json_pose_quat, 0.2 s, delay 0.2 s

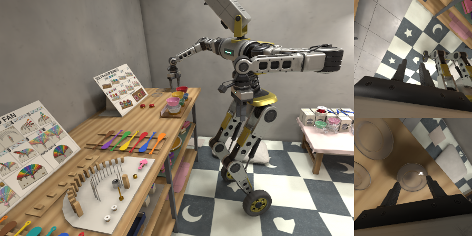R 320 -554 37, 0 0 -100, -88 -47 0, 68. L 265 419 166, 0 0 -100, -15 -99 0, 32. Base. Camera 675 1127 552, -18 -89 -43, -97 24 -9
{"right": {"position": [0.320, -0.554, 0.037], "rotation": [0.002, 0.857, -0.515, 0.001], "gripper": 0.068}, "left": {"position": [0.265, 0.419, 0.166], "rotation": [0.001, 0.997, -0.075, -0.001], "gripper": 0.032}, "base": [0.000, 0.000, 0.000]}

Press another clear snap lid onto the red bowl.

{"right": {"position": [0.321, -0.554, 0.022], "rotation": [0.001, 0.857, -0.514, 0.002]}}
